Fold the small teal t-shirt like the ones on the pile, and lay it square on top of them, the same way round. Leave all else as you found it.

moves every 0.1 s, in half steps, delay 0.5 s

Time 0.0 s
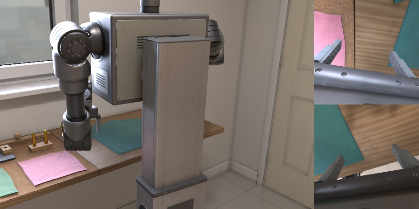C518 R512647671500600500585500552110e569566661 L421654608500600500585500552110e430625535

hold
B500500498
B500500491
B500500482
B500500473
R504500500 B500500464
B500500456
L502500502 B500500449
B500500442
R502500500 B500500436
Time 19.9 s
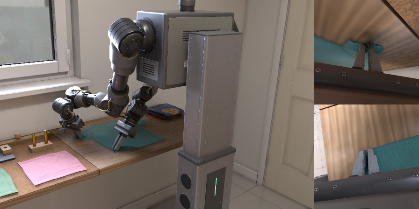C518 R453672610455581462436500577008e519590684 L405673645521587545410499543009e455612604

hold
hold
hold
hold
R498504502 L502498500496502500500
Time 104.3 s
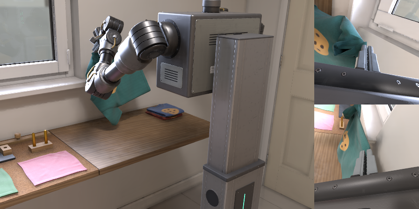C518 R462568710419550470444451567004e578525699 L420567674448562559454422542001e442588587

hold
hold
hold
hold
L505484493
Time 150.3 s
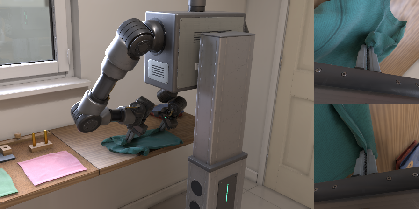C518 R508670671466579551456439566004e543585689 L467668625463590523424456548004e433613560

R504500498483500488500 L506500495498506498500
R503502494481500488513 L506502495498506498504
R502500496481500488500 L506502495498506496500
R502498496481500488509 L506502495498506496504
R501498494481500488500 L504502496498508496500
R501500494481498488504 L504502496500508498505
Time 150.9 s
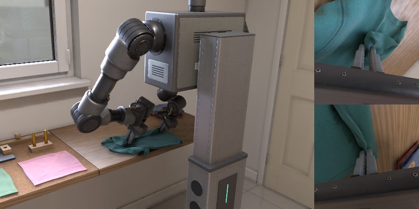C518 R508670671468582548455442568004e542581691 L467668625464590524424457549013e433613559

R501498494481498488500 L504500496500506498500
R504498496481500488505 L504500496498506498504
R506498495483500488500 L506502495498506496500
R506500497483500488500 L504502496498506496500
Re503486508 L502500498
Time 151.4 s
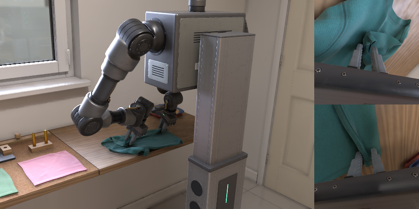C518 R509670670477591534450459576022e544573697 L469669624468592524426460554021e434615556

L500500500500502500500
hold
hold
hold
hold
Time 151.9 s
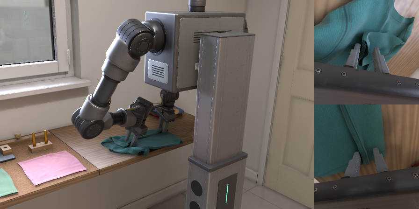C518 R510670669487597520446476581031e547569701 L470669623471593524428463559030e436617552

R502502500493500495500 L502500500496504496503
R502504502487500491503 L502504500491508491500
R502504504485502490500 L502506500491510489500
R504504502485500490497 L502506500491510489497
R504502502485500492500 L500504502491510491500
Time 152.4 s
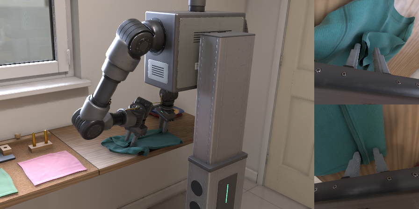C518 R510670669488598518446479581031e547568701 L470669623472593524429463560030e436617551

R504502504485500492500 L500506500489510491497
R504502504485500490500 L498506500489510491500
R502504502487500489497 L500506500489510491497
R504502498491500493500 L506504495493508493500
R505502491 L507502493495504494497
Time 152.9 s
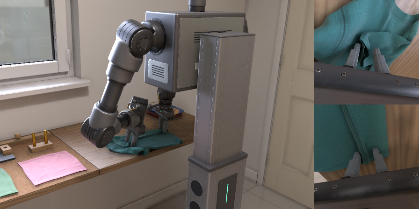C518 R511671669495600507445491583028e548567702 L470670623480596519431473567030e447622545

R509500489 L509500489496502496500
R509502491498500500500 L509500489496502496500
R507502493 L511502489
R505500491 L511502489498502496500e500500498
R507500489 L509500489496502496500e502500500
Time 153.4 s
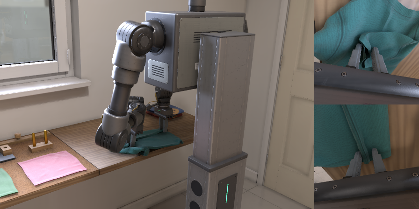C518 R511672669502600497444504583025e549566702 L471671622489599513435483574021e460626542

R507500491500500498500 L507500489496504496500
R509500491 L507500489
R509498489 L509500489
R510498485 L509500489
R508500485 L509502489
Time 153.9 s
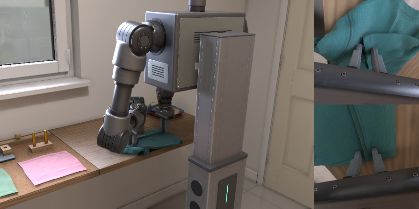C518 R513672667502600496445505583025e550567703 L473672619492599510436488576022e461627541

R509500487 L507502489
R509500487 L509500489500500500497
R509500489 L509500489
R507502491 L509500489
R507502491 L509500489
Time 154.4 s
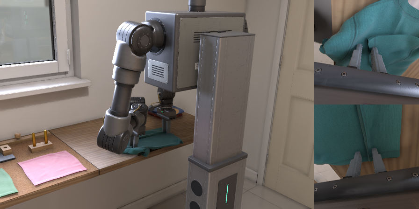C518 R515672664503600496445505583025e550568702 L475672617493599508437489577022e462627540

R509500489500500500505 L509498489500500500504
R509490487504500504500e496494500 L507492487502500502500
R508480485511500509503 L504484483504500504506
R506474483515500510500 L504478481505500506500
R508474483515500510500 L502476482505500506503
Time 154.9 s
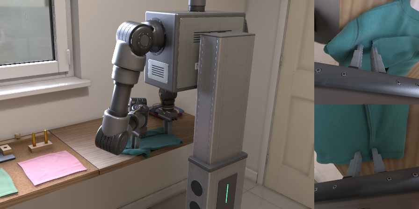C518 R517672662503600496445505583025e550569702 L477672614493599508437489577019e461627538

R508472485515500510500 L502476484506500503500
R510472485515500510500 L504476483506500503500
R512472485517500510500 L504476483506500503500
R510472485517500510500 L504478483505500506500
R505482489511500507505 L503486488
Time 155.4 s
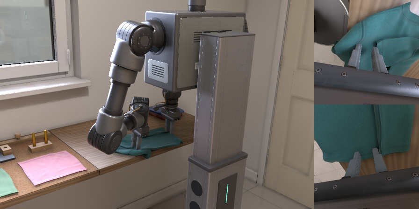C518 R519668658498600503445496583028e549568702 L478669610490599511437485576028e455625536

R502492496 L499494494500500500505
hold
R502500502500500498497 L502500502500500500500
hold
R500500500500500500500
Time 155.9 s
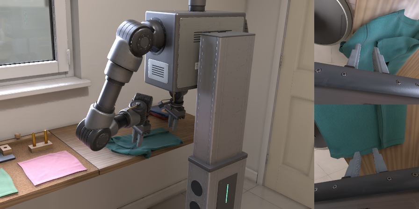C518 R522661654489598516446480582028e542568698 L479663606486598516438479575028e444621535

hold
hold
L502500500500500500503
hold
L500500500
